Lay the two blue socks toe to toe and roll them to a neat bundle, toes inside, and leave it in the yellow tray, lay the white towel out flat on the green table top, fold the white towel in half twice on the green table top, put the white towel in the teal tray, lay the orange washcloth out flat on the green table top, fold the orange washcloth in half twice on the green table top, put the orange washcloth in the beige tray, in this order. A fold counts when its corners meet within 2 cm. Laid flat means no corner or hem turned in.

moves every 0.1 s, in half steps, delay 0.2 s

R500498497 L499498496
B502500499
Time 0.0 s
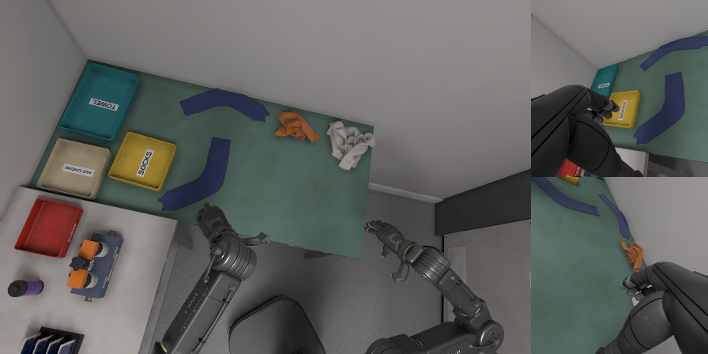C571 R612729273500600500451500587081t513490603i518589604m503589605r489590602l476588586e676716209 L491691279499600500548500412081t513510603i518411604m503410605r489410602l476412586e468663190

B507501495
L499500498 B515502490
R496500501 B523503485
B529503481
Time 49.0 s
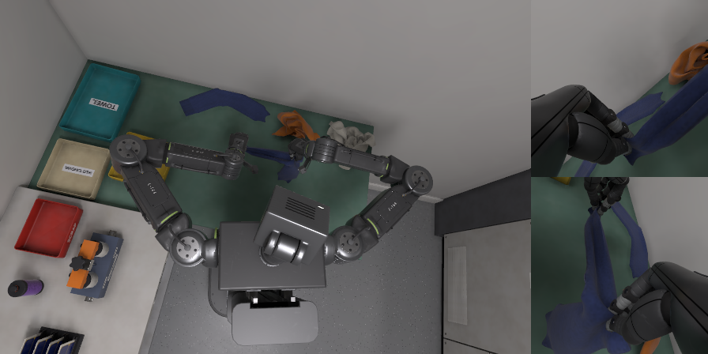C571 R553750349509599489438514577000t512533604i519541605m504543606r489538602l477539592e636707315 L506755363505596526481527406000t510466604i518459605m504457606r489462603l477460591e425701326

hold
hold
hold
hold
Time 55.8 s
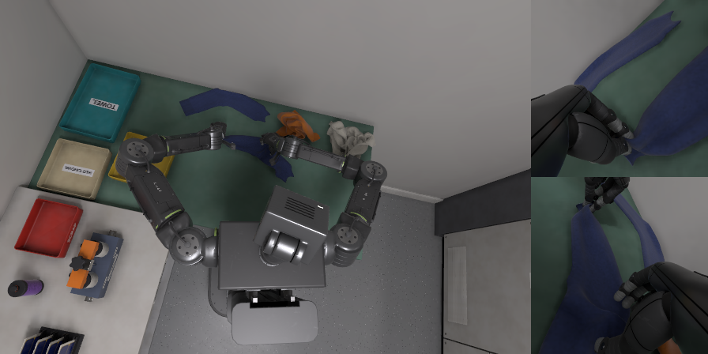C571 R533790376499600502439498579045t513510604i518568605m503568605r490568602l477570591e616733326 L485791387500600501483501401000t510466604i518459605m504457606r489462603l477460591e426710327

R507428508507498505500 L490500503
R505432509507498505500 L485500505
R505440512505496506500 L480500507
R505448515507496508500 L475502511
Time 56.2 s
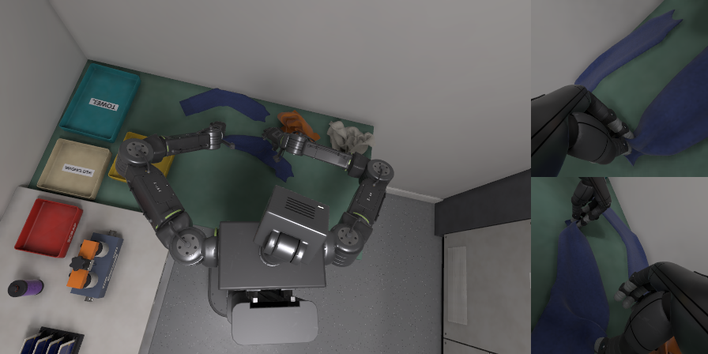C571 R534780377496600505438493578045t513510604i518568605m503568605r490568602l477570591e619729326 L484792388500600501483501401000t510466604i518459605m504457606r489462603l477460591e426710327

R504452517508496506500e510476502 L471502512
R504454520508496506500 L468502515
R507458523508496506500 L466502516
R508460525508496506500 L465502517
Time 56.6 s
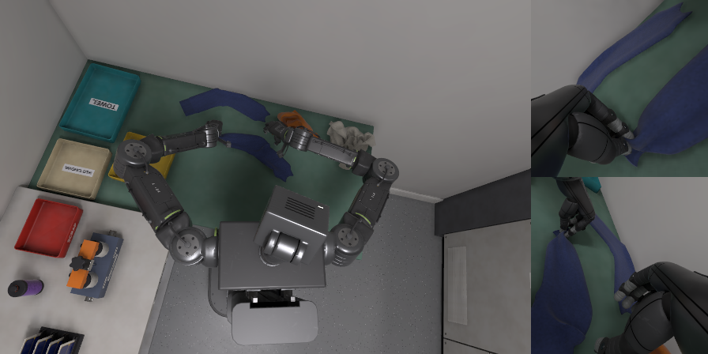C571 R535772380493599509437488576045t513510604i518568605m503568605r490568602l477570591e621725326 L480792390500600501483501401000t510466604i518459605m504457606r489462603l477460591e425709326

R507472518 L474502512
Le501494502
hold
R500498500501500502500
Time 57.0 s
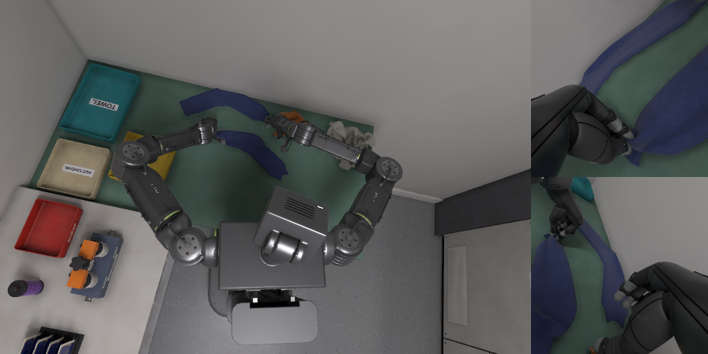C571 R536766384490599513435484575045t513510604i518568605m503568605r490568602l477570591e622722326 L475793393500600501483501401000t510466604i518459605m504457606r489462603l477460591e424709325

hold
hold
hold
R500498497
hold
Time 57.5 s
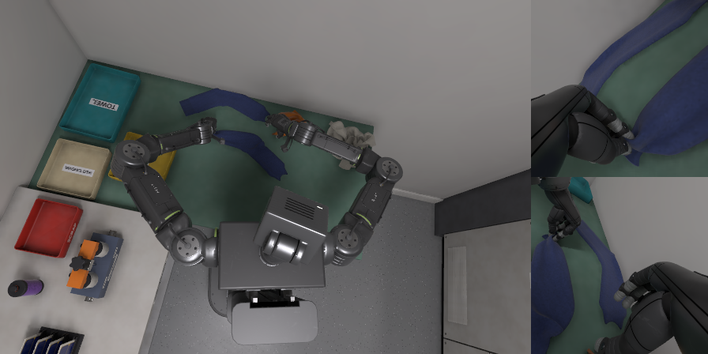C571 R536766384489599513436483575045t513510604i518568605m503568605r490568602l477570591e623722326 L475793393500600501483501401000t510466604i518459605m504457606r489462603l477460591e424709325

L503500497
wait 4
L504480489500494500500
L506462479500486500500
L505452475500482500500
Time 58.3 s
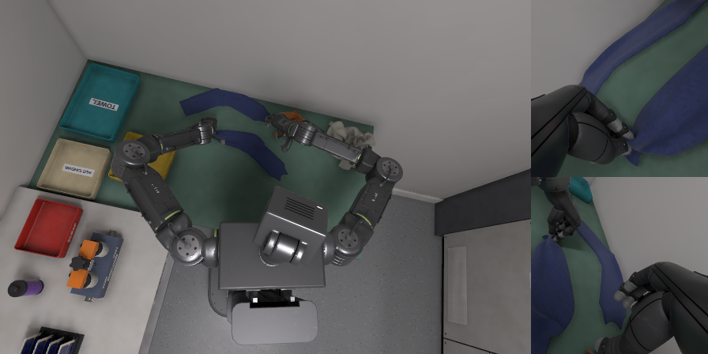C571 R536766384489599513436483575045t513510604i518568605m503568605r490568602l477570591e623722326 L475793393500600501483501401000t510466604i518459605m504457606r489462603l477460591e424709325

L504454470500480500500
L502464472500480500500
L501474473500480500500
L499486474500482500500
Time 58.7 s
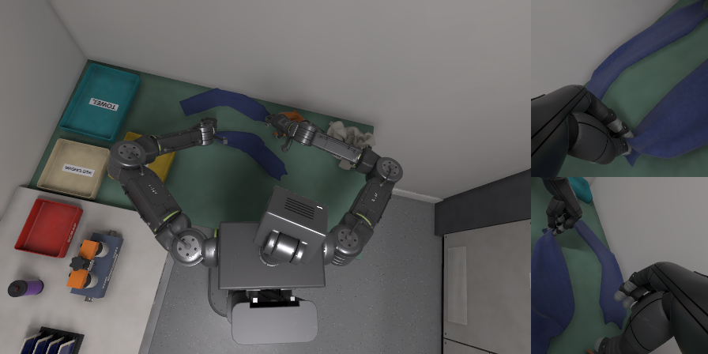C571 R536766384489598513436483575045t513510604i518568605m503568605r490568602l477570591e623722326 L476787390500600501492501400000t510466604i518459605m504457606r489462603l477460591e422706323

L496496474500486500500
L496506474500488500500
L493514474498490501500
L493524474498490501500e500510500
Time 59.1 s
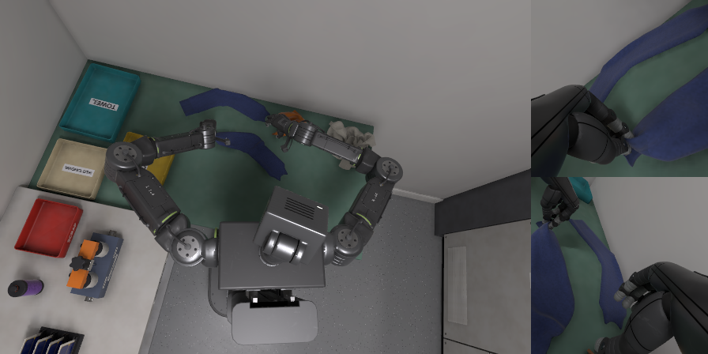C571 R536766384489599513436483575045t513510604i518568605m503568605r490568602l477570591e623722326 L476784386500600501502501400000t510466604i518459605m504457606r489462603l477460591e420706322

L492534475498490501500
L490544477500492500500
L489550478500492500500
L490538482
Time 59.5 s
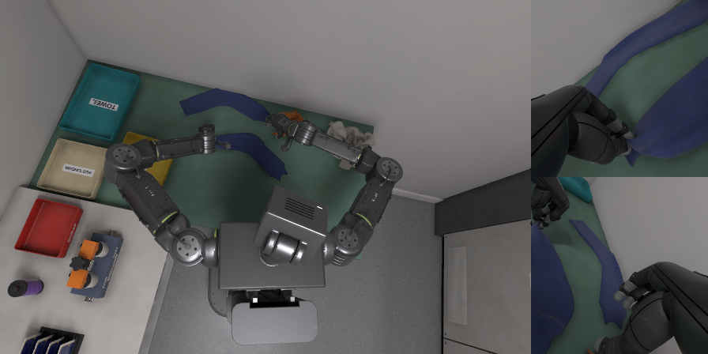C571 R536766384489598513436483575045t513510604i518568605m503568605r490568602l477570591e623722326 L474787382499600501507501400000t510466604i518459605m504457606r489462603l477460591e419708321

L495522488500496500500
L498508494
hold
hold
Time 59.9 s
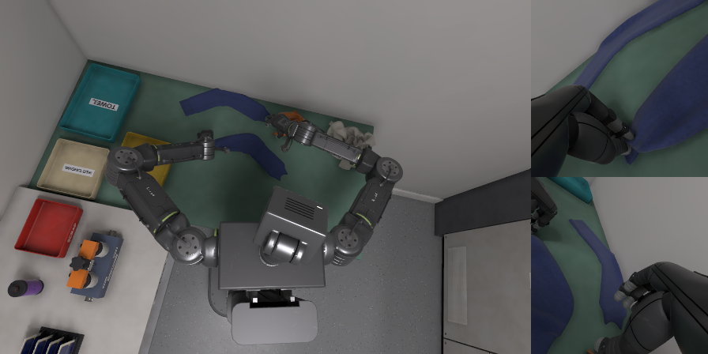C571 R536766384489599513436483575045t513510604i518568605m503568605r490568602l477570591e623722326 L473793379499600501511501401000t510466604i518459605m504457606r489462603l477460591e419711321

hold
Lt509463476i497520488m500511493r500497500l499497501
Lt505484492i499501498m499496498r499487502l497488503
Lt503514500i500479501m498479500r499473501l498474502
Lt503527501i500476501m498477500r500474500l501474500
Lt503533501i499476499m499479499r501484499
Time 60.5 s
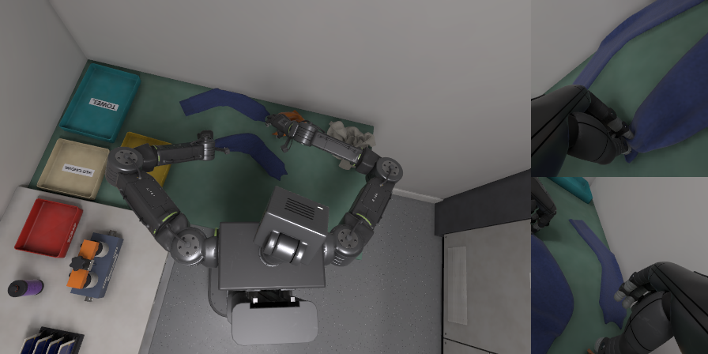C571 R536766384489598513436483575045t513510604i518568605m503568605r490568602l477570591e623722326 L473794379499600501511501401000t510465604i518458605m506454606r489458603l475456593e419712321

Lt501520500i499484498m499484498r501491498
Lt500509499i499491499m499489499r500495499l501495498
Lt500501500i500498500m500498500r500496499l501496499
Lt500498500m501503501
